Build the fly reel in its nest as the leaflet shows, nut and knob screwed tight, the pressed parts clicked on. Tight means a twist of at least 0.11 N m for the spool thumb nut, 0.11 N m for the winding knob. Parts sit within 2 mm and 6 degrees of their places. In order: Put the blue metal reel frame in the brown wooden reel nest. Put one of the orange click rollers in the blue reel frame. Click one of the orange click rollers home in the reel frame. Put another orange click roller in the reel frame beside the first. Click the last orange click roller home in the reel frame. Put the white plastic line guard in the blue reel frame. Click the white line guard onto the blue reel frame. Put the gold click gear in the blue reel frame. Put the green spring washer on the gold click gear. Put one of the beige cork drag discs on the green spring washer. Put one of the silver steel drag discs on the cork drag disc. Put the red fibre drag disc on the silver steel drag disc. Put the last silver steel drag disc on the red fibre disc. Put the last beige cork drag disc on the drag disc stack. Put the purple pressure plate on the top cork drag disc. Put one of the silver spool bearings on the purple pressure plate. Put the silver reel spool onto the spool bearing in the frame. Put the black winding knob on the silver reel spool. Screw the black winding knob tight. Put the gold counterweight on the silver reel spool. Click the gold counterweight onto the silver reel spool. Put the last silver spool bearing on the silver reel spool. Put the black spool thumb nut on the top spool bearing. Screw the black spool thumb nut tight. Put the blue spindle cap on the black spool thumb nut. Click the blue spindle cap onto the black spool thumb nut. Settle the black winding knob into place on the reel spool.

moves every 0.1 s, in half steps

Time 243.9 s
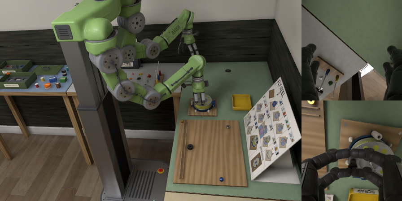C536 R536739573503600501500499600000t519492630i518505630m482505626r482492626e471696535 L532713668500600500554500416126t518574647i518426647m482426647r482574647e474674624

R496520508497552505500m500502503
R496514506499528504500r500501503
R494506502
R494492500
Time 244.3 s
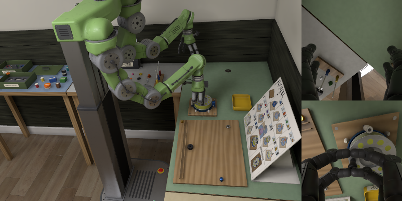C536 R536739575503600501531499595000t519492630i518505630m482505626r482492626e471696536 L532713668500600500554500416126t518574647i518426647m482426647r482574647e474674624

R496480501m500503502r500500502
R498480501
Rr500501500
R495498497m500498500r500502500
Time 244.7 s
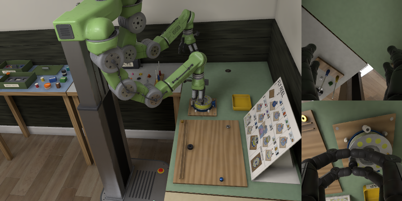C536 R536736575501600500531500595000t519492630i518505630m482508629r482492629e472695536 L533713668500600500554500416126t518574647i518426647m482426647r482574647e474674624

Rm500497500r500503500
hold
hold
R498498494498476501500
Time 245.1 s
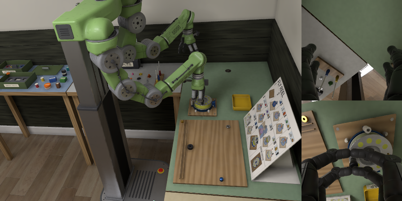C536 R536736575501600500531500595000t519492630i518505630m482507630r482493630e472694536 L532713668500600500554500416126t518574647i518426647m482426647r482574647e474674624

R497498491499448503500
R497500486501418502500r500503499
R501500483500396500500
R502500480500384500500m500497499
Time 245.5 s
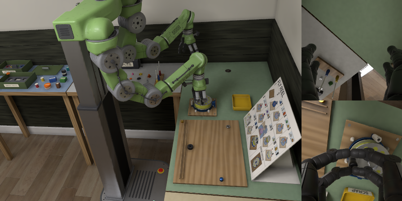C536 R536736573500600500477500597000t519492630i518505630m482507630r482494630e472693535 L532713668500600500554500416126t518574647i518426647m482426647r482574647e474674624

R506498481500382500500
R510498486500382500500
R513500489500380500500
R514500491500380500500i500497499m500498499
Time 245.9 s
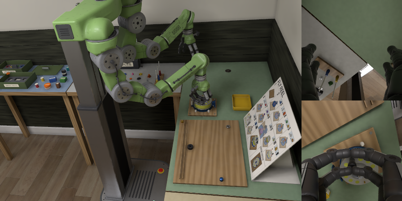C536 R538736570499600500412500547000t519492630i518505630m482506630r482494630e473691534 L532713668500600500554500416126t518574647i518426647m482426647r482574647e474674624

R515498495502380499500
R516498499502382499500
R516498503502382499500r500502499
R515500506500382500500
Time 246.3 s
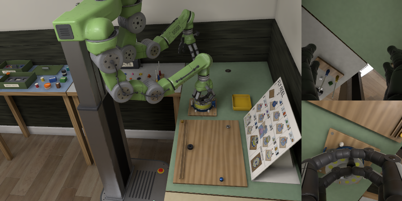C536 R542736570499600500404499473000t519492630i518505630m482506630r482494630e475687535 L532713668500600500554500416126t518574647i518426647m482426647r482574647e474674624

R513498508499382498500
R510498511501382497500
R507498515502384499500
R502498512502404499500
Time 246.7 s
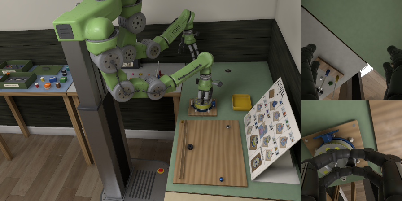C536 R545736572499600500467499406000t519492630i518505630m482506630r482494630e478683536 L532713668500600500554500416126t518574647i518426647m482426647r482574647e474674624

R501500508502432499500
R499510503500464500500
R498520501500486500500
R497526499
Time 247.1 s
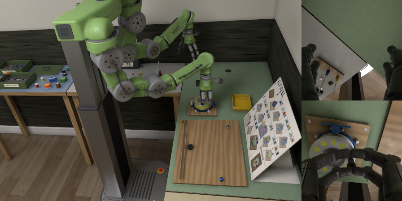C536 R545738574499600500499500400000t519492630i518505630m482507630r482494629e478682537 L532713668500600500554500416126t518574647i518426647m482426647r482574647e474674624

R497526499i500498499m500498499
R495526497500502500500
R495524497500504500500r500500502
R494522496498520501500
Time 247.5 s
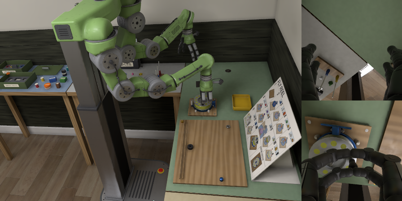C536 R546739574500600500499500400000t519492630i518505630m482508627r482496626e479682537 L532713668500600500554500416126t518574647i518426647m482426647r482574647e474674624

R493522492498538501500
R492522488500560500500r500499503
R489522485499578498500m500497502
R487522485497588499500
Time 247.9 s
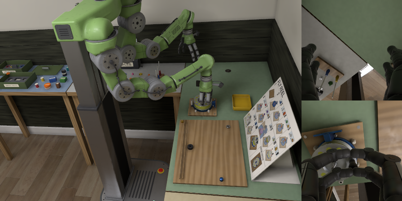C536 R545739572500600501461501408000t519492630i518505630m482508627r482495626e478684536 L532713668500600500554500416126t518574647i518426647m482426647r482574647e474674624

R485520486498590501500
R484520489498588501500
R482520491498588501500
R483520493496590501500
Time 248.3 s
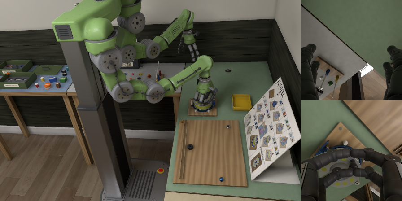C536 R543739570500600501415501448000t519492630i518505630m482508627r482495626e476687534 L532713668500600500554500416126t518574647i518426647m482426647r482574647e474674624

R481522494496590501500m500498502
R480522498496590501500
R479520501496590501500
R480520503496588501500
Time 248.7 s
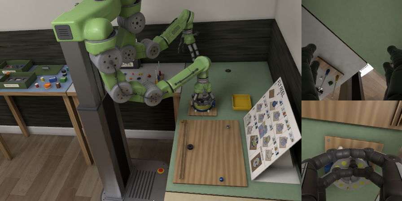C536 R541739569501600501400501509000t519492630i518505630m482508626r482495626e473690533 L532713668500600500554500416126t518574647i518426647m482426647r482574647e474674624

R481520506497588503500
R484520508497588503500r500499502
R484520509497590503500r500499503
R487520511495590504500
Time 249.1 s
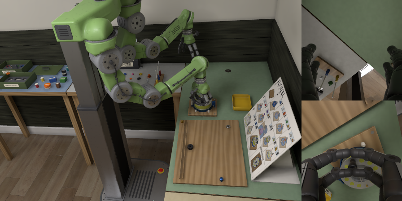C536 R538739570501600502424500565000t519492630i518505630m482506626r482494626e471693533 L532713668500600500554500416126t518574647i518426647m482426647r482574647e474674624

R487520511495588504500m500500503
R489520512497588505500
R489520512497588505500m500501503
R492520513497588505500
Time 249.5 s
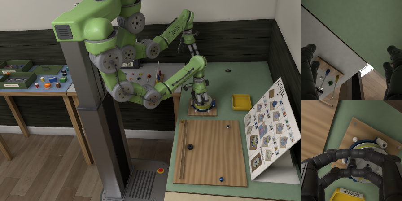C536 R537739572501600502470499595000t519492630i518505630m482505626r482493626e471694534 L532713668500600500554500416126t518574647i518426647m482426647r482574647e474674624

R494520513497586505500t500501499
R495520510497570505500
R494518508497552505500m500502503r500500503
R495514504497528505500
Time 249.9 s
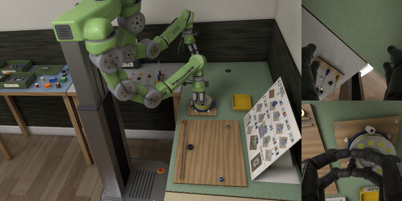C536 R537739575502600501527499596000t519492630i518505630m482505626r482493626e472695536 L532713668500600500554500416126t518574647i518426647m482426647r482574647e474674624

R494506502
R494492500499502504500
R496480499
R497480499
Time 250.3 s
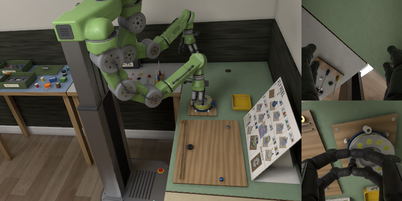C536 R536738575500600500531500595000t519492630i518505630m482507628r482492629e472694536 L533713668500600500554500416126t518574647i518426647m482426647r482574647e474674624

Rr500501500
Rm500498500r500502500
Rr500503500
R497500499500498500500m500497500
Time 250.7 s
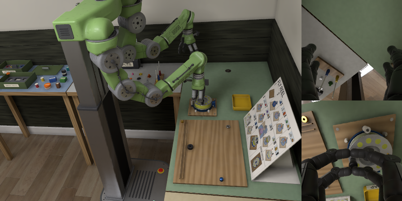C536 R536736575500600500531500595000t519492630i518505630m482507629r482493629e473693536 L532713668500600500554500416126t518574647i518426647m482426647r482574647e474674624

R498500494500478500500r500503499
R497500491500450500500
R497498486500418500500
R498498482500394500500
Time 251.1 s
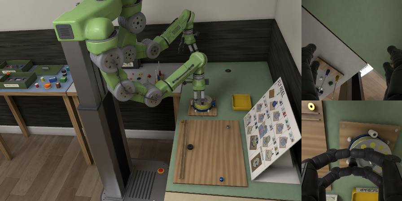C536 R536736574499600500498500600000t519492630i518505630m482506630r482493630e472693536 L533713668500600500554500416126t518574647i518426647m482426647r482574647e474674624

R502498480502384499500
R506500481500382500500
R510500486499380498500
R513500489499380498500
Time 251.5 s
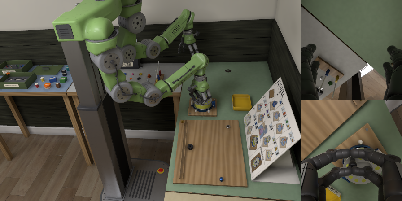C536 R538736570500600500423500564000t519492630i518505630m482506630r482493630e472691534 L532713668500600500554500416126t518574647i518426647m482426647r482574647e474674624

R514500491500380500500
R515498493500382500500
R516498497500382500500t500502499
R515500501500380500500
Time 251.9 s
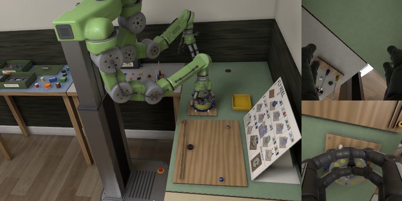C536 R541736569500600500401499484000t519492630i518505630m482506630r482493630e474687534 L532713668500600500554500416126t518574647i518426647m482426647r482574647e474674624

R515498508502380499500
R512498511502382499500
R510498511501382497500
R504500513499386498500
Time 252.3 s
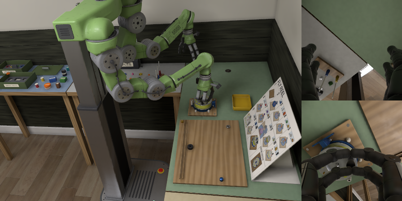C536 R545736572500600500448500414000t519492630i518505630m482506630r482493630e477683536 L533713668500600500554500416126t518574647i518426647m482426647r482574647e474674624

R502498512500404500500
R501500508502430499500
R499510504502462499500
R497520499
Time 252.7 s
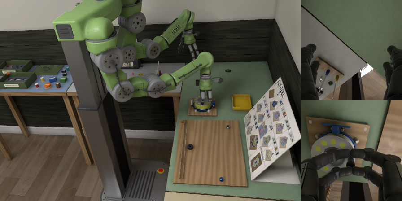C536 R545737574500600500497500400000t519492630i518505630m482506630r482493630e478681537 L532713668500600500554500416126t518574647i518426647m482426647r482574647e474674624

R497524499
R497526499
R495526497r500501501
R494524496500504500500m500497501
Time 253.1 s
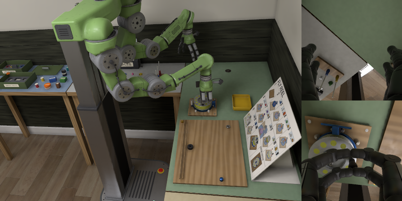C536 R546739574500600500500500400000t519492630i518505630m482507627r482495626e478681537 L532713668500600500554500416126t518574647i518426647m482426647r482574647e474674624

R494522494498518501500
R493522492498538501500
R492522488498560501500
R491522484500578500500
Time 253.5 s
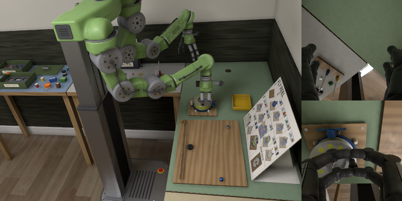C536 R545739573500600500476500403000t519492630i518505630m482508627r482495626e478682536 L532713668500600500554500416126t518574647i518426647m482426647r482574647e474674624

R489522485499588498500m500497502r500500503
R485522486497590499500
R484522489498590501500
R482522489498588501500m500498502
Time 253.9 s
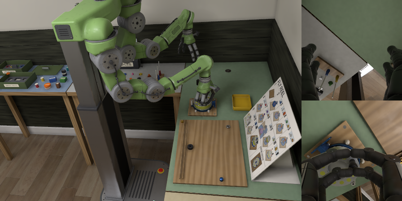C536 R544739570501600501424501435000t519492630i518505630m482508627r482495626e476686535 L532713668500600500554500416126t518574647i518426647m482426647r482574647e474674624

R480522492496588501500r500499503
R481522494496590501500
R480522496497590503500t500501499
R480522498497588503500
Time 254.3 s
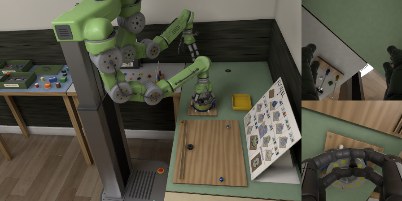C536 R541739569501600502400501492000t519492630i518505630m482507627r482495626e474689533 L532713668500600500554500416126t518574647i518426647m482426647r482574647e474674624

R480522503496588501500
R480522504496588501500
R481522506497590503500
R484522508497590503500
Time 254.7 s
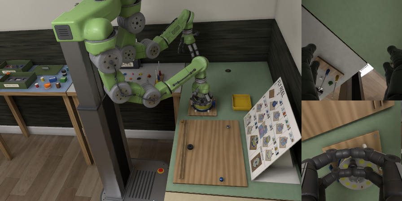C536 R538739570502600502415500552000t519492630i518505630m482506626r482494626e471692533 L532713668500600500554500416126t518574647i518426647m482426647r482574647e474674624

R484520509495588504500m500500503
R487520511496588506500r500500503
R489522512497588505500
R489522512497590505500
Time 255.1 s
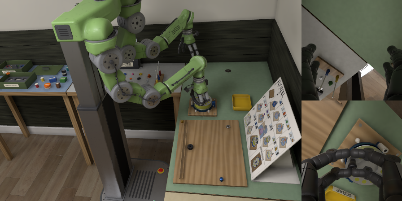C536 R537739572502600502461499592000t519492630i518505630m482505626r482493626e471693534 L532713668500600500554500416126t518574647i518426647m482426647r482574647e474674624

R492520513497588505500
R494520513497586505500
R495520510497570505500m500502503
R494520506497552505500r500500503
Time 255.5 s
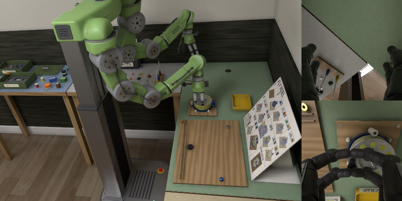C536 R537739575502600501519499598000t519492630i518505630m482505626r482493626e471694535 L532713668500600500554500416126t518574647i518426647m482426647r482574647e474674624

R495514504497528505500
R494506500
R494492500499502504500
R496480499
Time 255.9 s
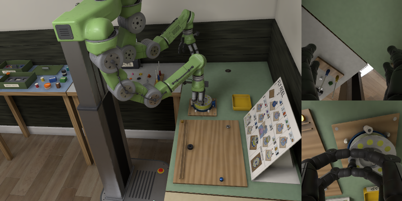C536 R536739575501600500530500595000t519492630i518505630m482506628r482492628e472694536 L532713668500600500554500416126t518574647i518426647m482426647r482574647e474674624

R496482499
R497490497
Rm500499500r500502500
Rm500498500r500503500
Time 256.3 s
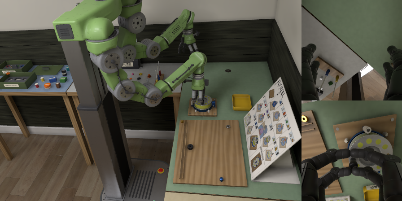C536 R536736575500600500531500595000t519492630i518505630m482507629r482492629e472693536 L532713668500600500554500416126t518574647i518426647m482426647r482574647e474674624

R497498499500498500500m500497500
R496498495500478500500t500502499r500503499
R497500491500450500500
R497500486500418500500
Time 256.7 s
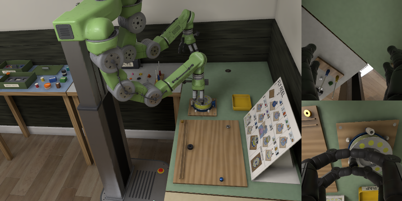C536 R536736574500600500514500599000t519492630i518505630m482506630r482493630e472693536 L533713668500600500554500416126t518574647i518426647m482426647r482574647e474674624

R498500482500394500500
R504498482500384500500
R507500483500382500500
R511498484500382500500
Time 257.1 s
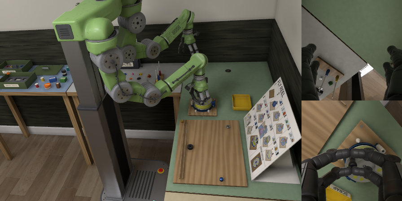C536 R537736571500600500439500579000t519492630i518505630m482506630r482493630e471691534 L532713668500600500554500416126t518574647i518426647m482426647r482574647e474674624

R513500487500382500500
R516498491500380500500
R515498495500380500500
R516498499502380499500
